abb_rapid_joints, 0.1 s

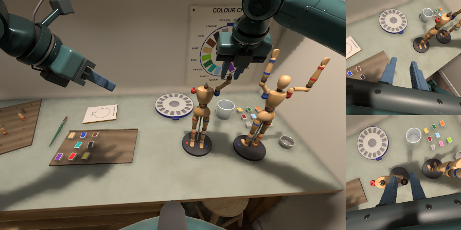R joints 100 38 -76 100 77 -98 66, 530 -168 338, 42 -5 -91, -12 -99 0, 27. L joints 77 56 -46 124 85 -86 24, 446 164 356, 49 -41 -77, -64 -77 0, 30. Torso joints 409. Base. Head 0 41. Camera 113 0 544, 75 0 -66, 0 -100 0
T_ROB_R: MoveAbsJ [99.5,38.1,-76.3,99.7,77.2,-98.5,65.7], vmax, fine, tool0;
T_ROB_R: g_MoveTo 26.6;
T_ROB_L: MoveAbsJ [76.9,56.1,-45.8,123.8,85.1,-85.7,24.3], vmax, fine, tool0;
T_ROB_L: g_MoveTo 29.9;
Set_torso [408.6];
Set_base [0.0,0.0,0.0];
Set_head [-0.1,41.2];

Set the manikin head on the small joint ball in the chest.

T_ROB_R: MoveAbsJ [100.2,38.2,-75.7,100.4,78.0,-99.5,66.1], vmax, fine, tool0;
T_ROB_L: MoveAbsJ [76.9,56.1,-45.8,123.9,85.1,-85.7,24.3], vmax, fine, tool0;
Set_base [0.0,-0.1,0.0];
